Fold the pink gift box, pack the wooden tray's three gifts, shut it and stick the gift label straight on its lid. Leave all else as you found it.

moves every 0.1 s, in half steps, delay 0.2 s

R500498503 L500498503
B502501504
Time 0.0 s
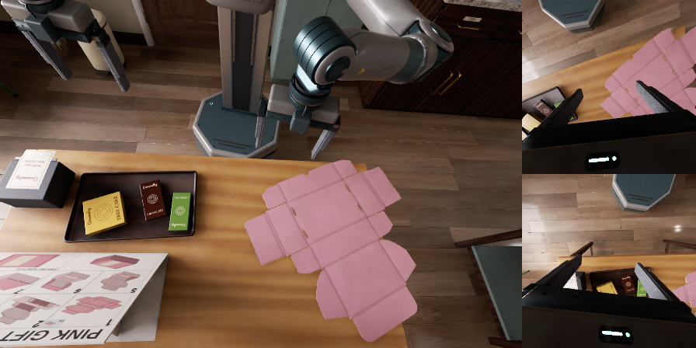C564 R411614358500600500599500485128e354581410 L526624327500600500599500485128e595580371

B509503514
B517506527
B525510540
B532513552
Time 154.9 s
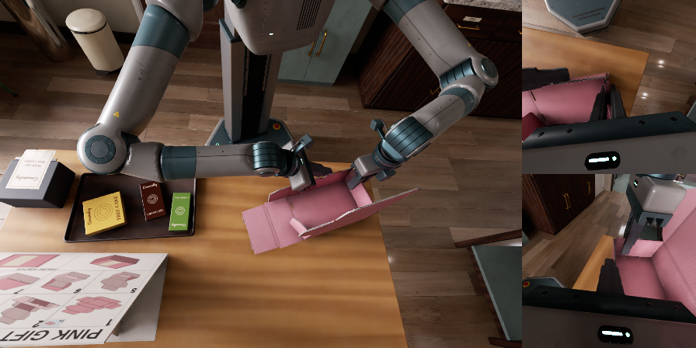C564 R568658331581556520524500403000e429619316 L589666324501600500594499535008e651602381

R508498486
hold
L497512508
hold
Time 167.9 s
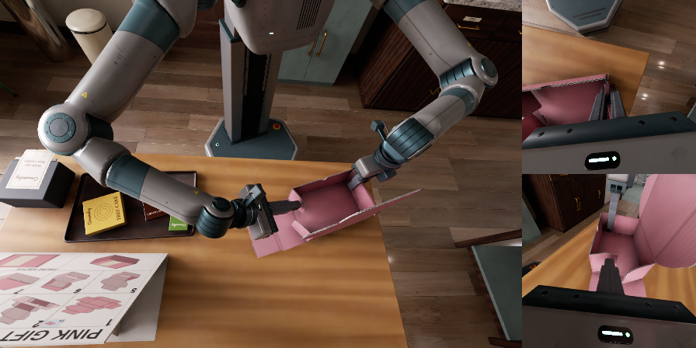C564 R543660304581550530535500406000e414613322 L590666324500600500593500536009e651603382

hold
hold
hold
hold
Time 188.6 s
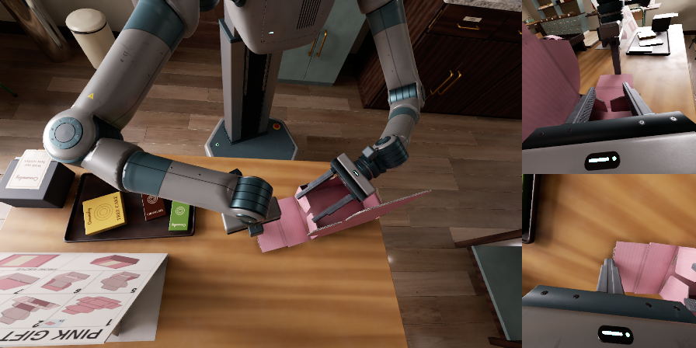C564 R510671288508600502595492531000e424605312 L545654298423542452448504585065e640643402

R514468506507500476500
R514468506508500475500
R517468506508500475500
R517470506508500475500 L500514503503500497500
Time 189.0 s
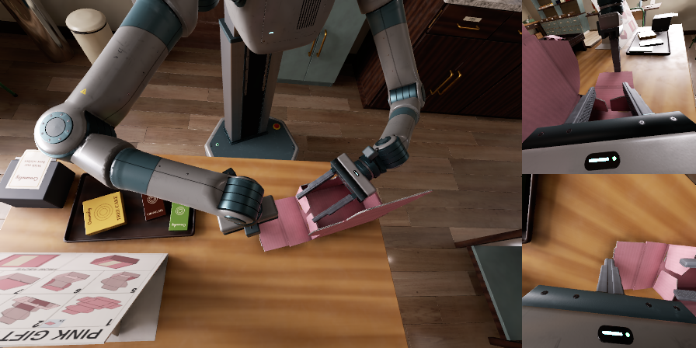C564 R511667288518598506593481530000e421604314 L545654298424542451448504585065e640643402

R517472506507500473500
R518476507507500473500
R520478508507500473500
R524480510507500476500
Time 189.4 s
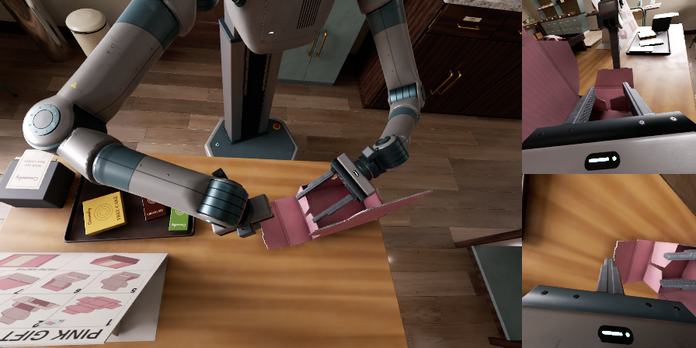C564 R513663289531594510590467529000e416603316 L545654298424542451448504585065e640643402

R527482510507500479500
R527484510506500483500
R528486511504500487500 L501512504
R523490508
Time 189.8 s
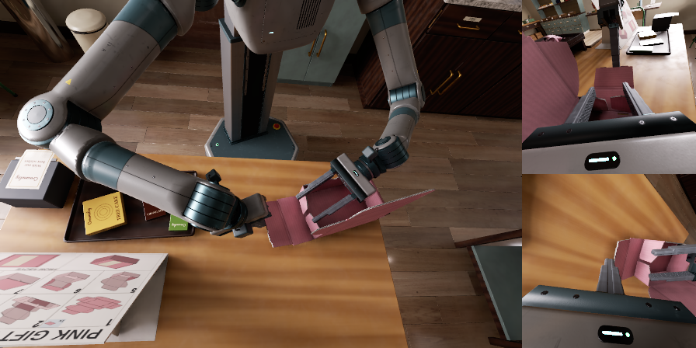C564 R516660290543589514585454528000e412603319 L545654298424543451448504585065e640643402

R516494507
hold
hold
R503498503
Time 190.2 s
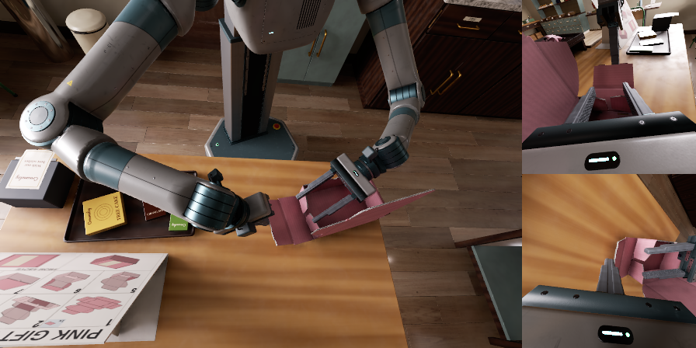C564 R519658291547587515583451527000e412604319 L545654298424543451448504585066e640643402

hold
R503498503501500496500
R504498504504500490500 L503514506
R506500503506500486500
R507500504506500483500 L507516507
R507500504504500482500 L508516508
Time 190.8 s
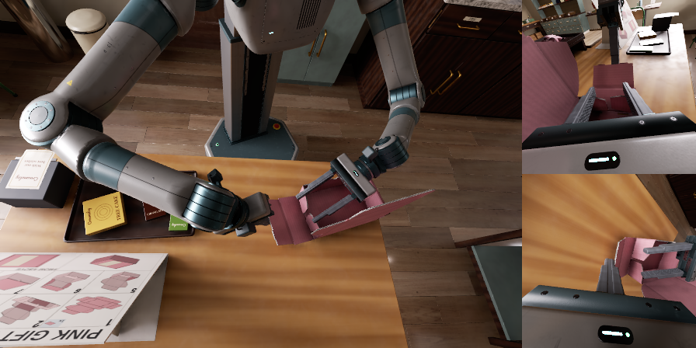C564 R519658291549586516582449526000e412604320 L545654298424543451448504585066e640643402

R507498504504500482500 L511516508
R506500503506500483500 L511516508
R504498501506500483500 L511516508
R504500501506500483500 L511516508
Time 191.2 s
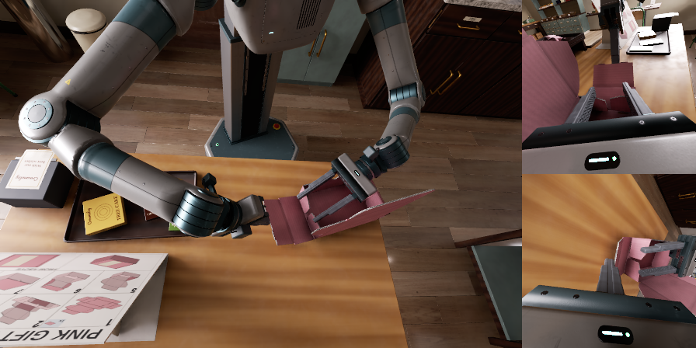C564 R520659291557580519576440525000e409606322 L546654298424542451448504585065e640643403

R506498503506500480500 L511516508
R506498503504500484500 L510516507
hold
hold
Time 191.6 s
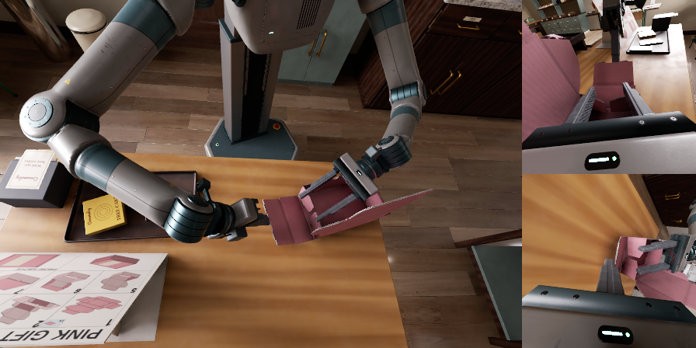C564 R521659291565573521569431523000e407608325 L547654299423542451448504585065e641642403

hold
hold
hold
hold
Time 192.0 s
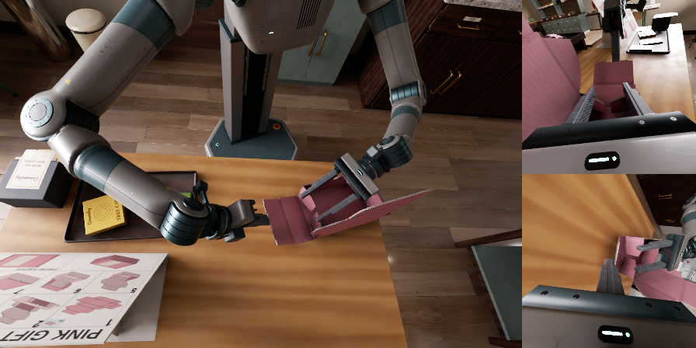C564 R521659291568570522566428522000e406609326 L548654299423542452448504585066e642642404

hold
R503496503
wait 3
R510504504504500490500
R521508507506500480500
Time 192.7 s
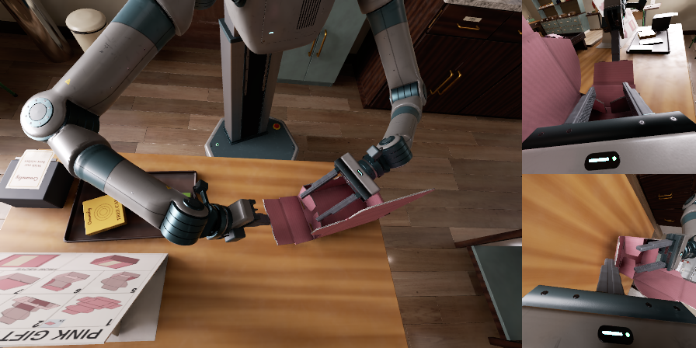C564 R521658291568570522566428522000e406609326 L548654299424542451448504585065e642642404

R530504510506500480500e507522504
R533496513
R531488514501500499500
R531482517499500507500
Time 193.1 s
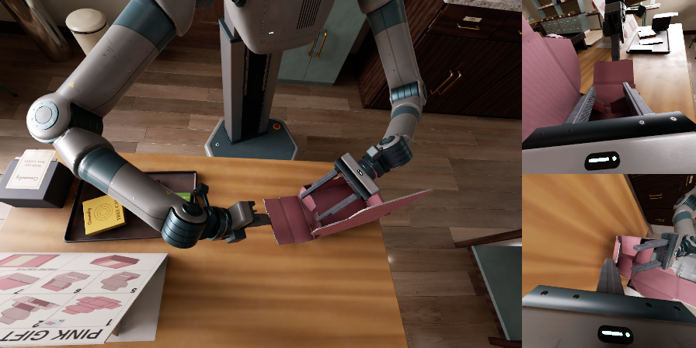C564 R524659292574563524560422520000e406612327 L548654299424542451448504585066e642642404

R528480517497500511500
R525480520496500513500
R524482521494500514500
R521482524496500516500
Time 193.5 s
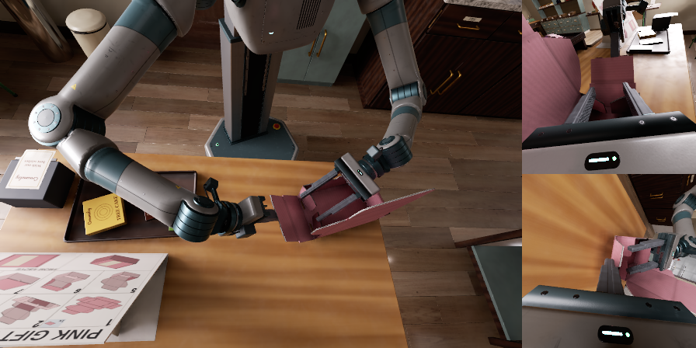C564 R529657295572566523562425520000e409611324 L548654299424542451448504585065e642642404

R521482524494500517500
R521484524494500517500
R523484525493500518500
R523484525494500520500
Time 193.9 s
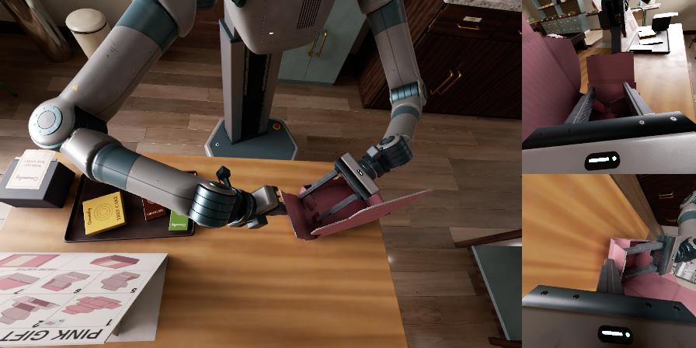C564 R533654298566573521569431522000e412609321 L548654299424542451448504585065e642643404

R524484521493500521500
R523486517494500520500
R518488513
hold
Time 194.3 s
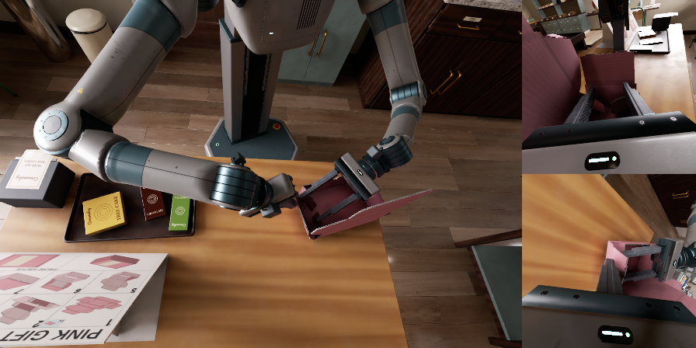C564 R536651302557581518577441525000e417606317 L548654299424542451448504585065e642643404

hold
R501498501
hold
hold
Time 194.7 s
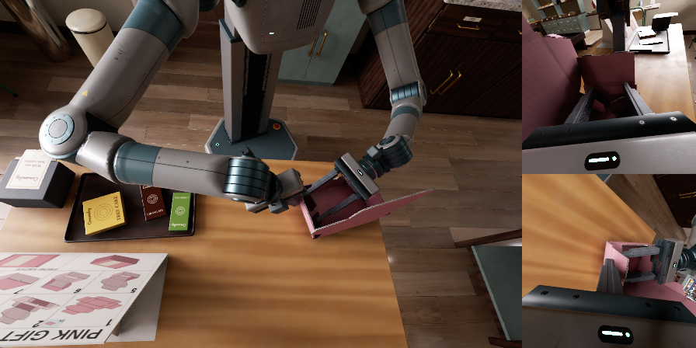C564 R538651303553583517579444525000e421605314 L548654299424542451448504585065e642643404

R493504499501500496500
R484508496503500492500
R476512493504500487500
R473514493504500484500
R476514493504500484500
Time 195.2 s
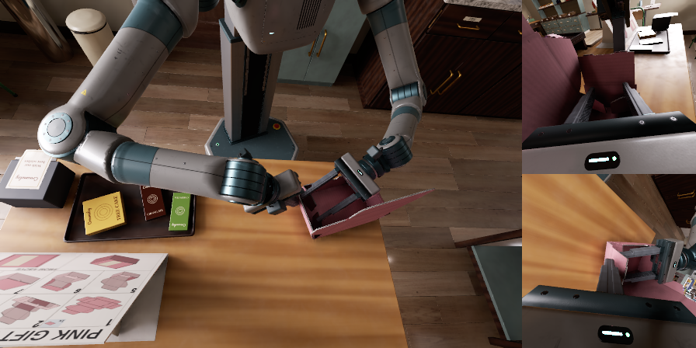C564 R537651302555582518578442525000e419606315 L548654299424542451448504585065e642642404

R477514494503500486500 L503510506
R484510496501500490500 L508492508503506494500
L517472514504512493500
R499500501501500499500 L533464530506516492500
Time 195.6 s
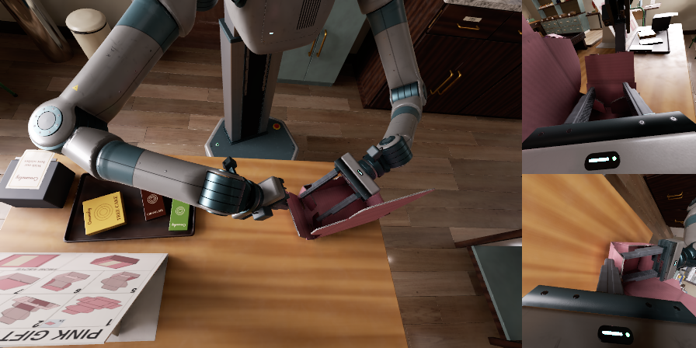C564 R532654301562576520572435523000e413607320 L548654299424542451448504585066e642642404

L545464545507516490500e547450499
L549478561510516487500
L548488568511514486500
L548498571511514486500
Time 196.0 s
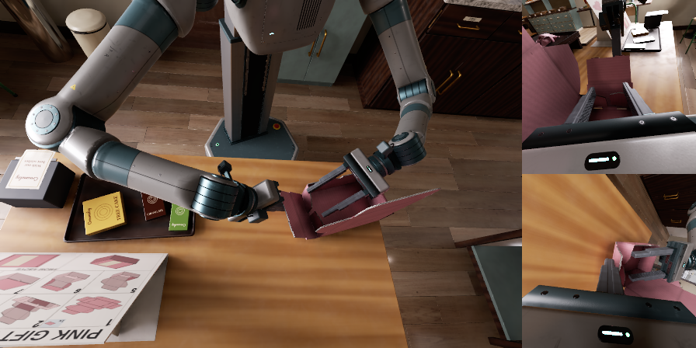C564 R531655300563575521571433523000e411608321 L552650303422547459455504589066e647637403

L547508569511514486500
L547524561511514486500
L542540551510514487500
L533558535
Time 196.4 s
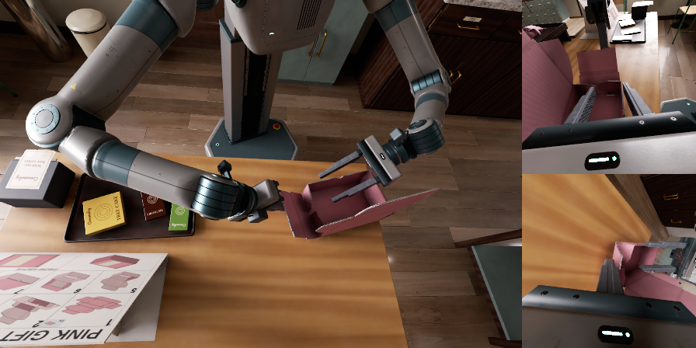C564 R531655301563575521571433523000e411608321 L561649314424556468462501592066e655630407

L523564523
L513548513
L506526506
hold
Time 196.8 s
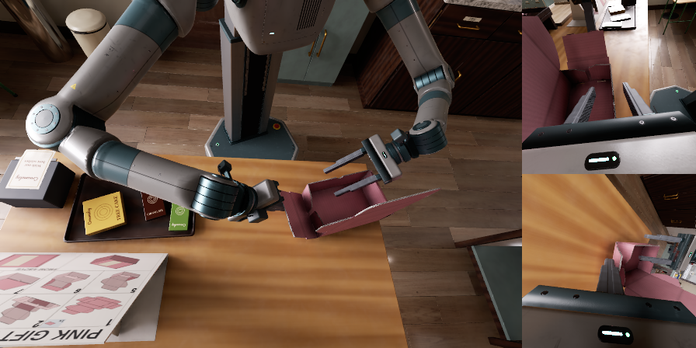C564 R531655301563575521571433523000e411608321 L566658321425561475468499595066e657631411

hold
hold
hold
hold
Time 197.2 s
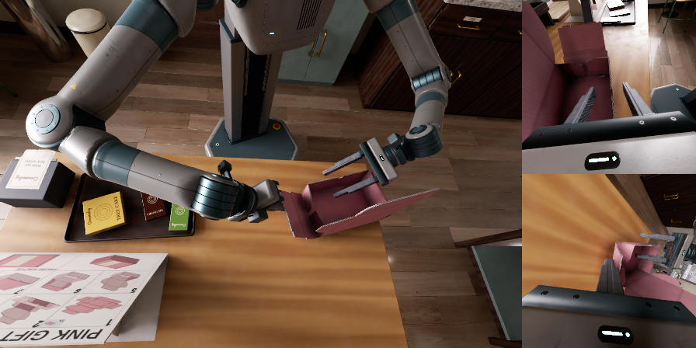C564 R531655301563575521571433523000e411608321 L567661321425562475468499595066e657632413

hold
R500498503
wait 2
L501498501500500500492
hold
L500498503500500500492
L500498503
L500498503500500500492
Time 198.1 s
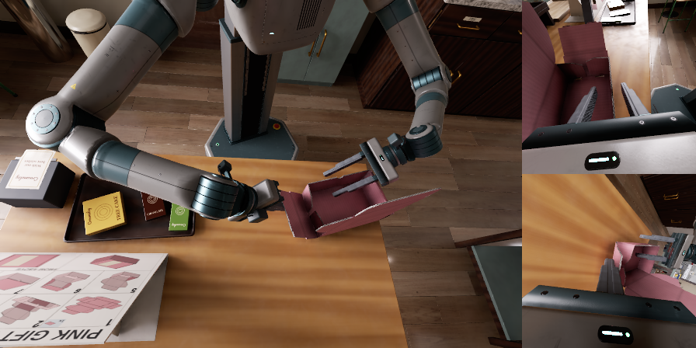C564 R531655301563575521571433523000e411608321 L567661321425562475468499595058e657632412

hold
L501498501500500500492
hold
L500498503500500500492
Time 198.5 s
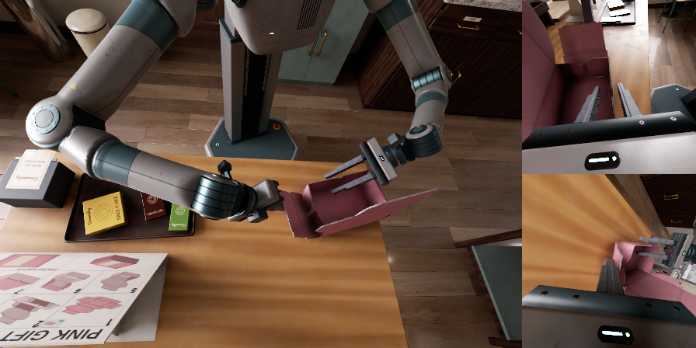C564 R531655301563575521571433523000e411608321 L567661321425562475468499595041e657632412

hold
L500498503500500500492
hold
L501498501500500500493
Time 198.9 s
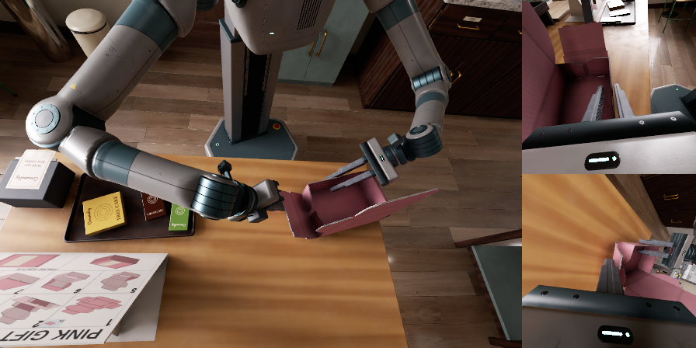C564 R531655301563575521571433523000e411608321 L567661321425562475468499595025e657632412

hold
L500498503500500500496
hold
R500498503 L500500503500500500497
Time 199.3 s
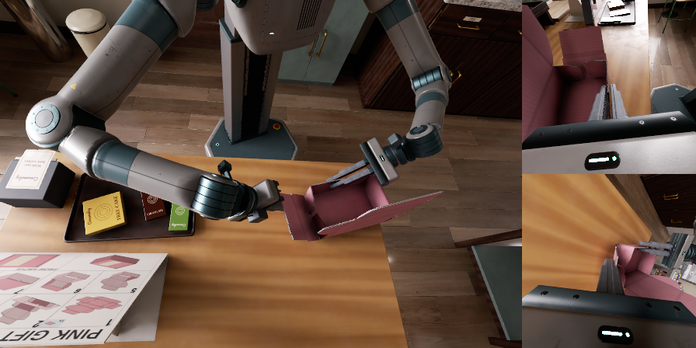C564 R531655301563575521571433523000e411608321 L567661321425562475468499595010e657632412

hold
hold
hold
hold
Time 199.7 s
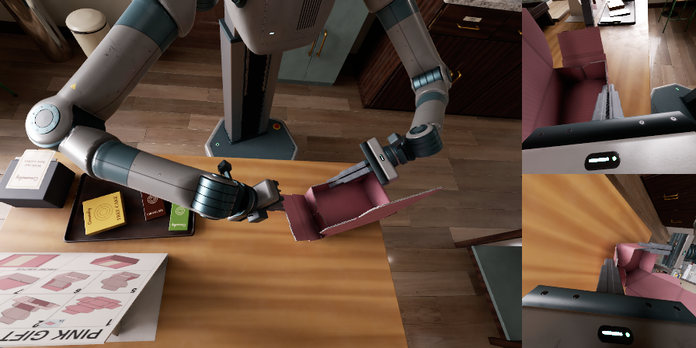C564 R531655301563575521571433523000e411608321 L567661321425562475468499595003e657632412

hold
R503494503499500501500 L496498501
R506490503497500506500 L490498499
R507486504497500508500 L483498497
R510486504496500510500 L479500496
R508486503497500511500 L479500496
R510484504497500511500 L477500494
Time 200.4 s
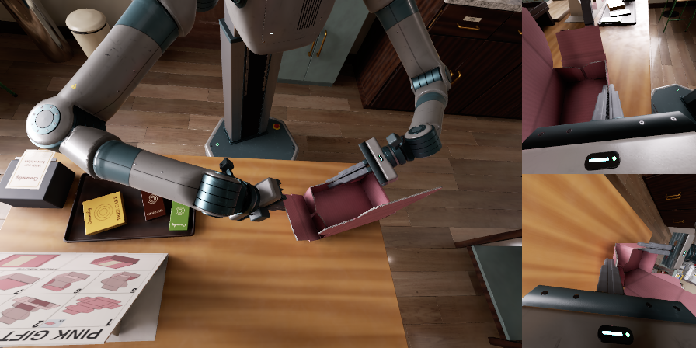C564 R532654301562576520573435524000e412607320 L566661321426562475468499595003e657632412

R511486506497500511500 L476500496
R511488506494500511500 L475500494
R511490506494500511500 L477502497
R513490507497500511500 L482504499
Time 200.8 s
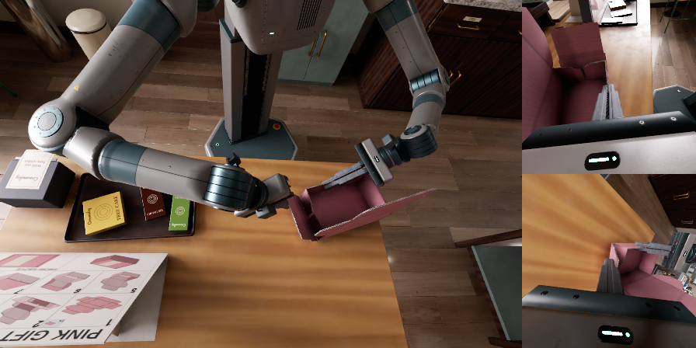C564 R533651301556580518577441525000e416605317 L563661320426562474467499594003e655632410

R511492506497500508500
R508496506
hold
hold
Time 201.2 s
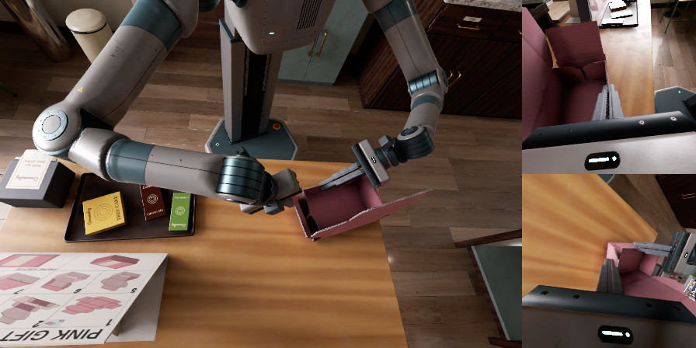C564 R535649301551584516580446526000e420604314 L561661319426562474467500594003e654633408

R500500503500500500500
hold
hold
R511504503500498500538
R523506503500496500500
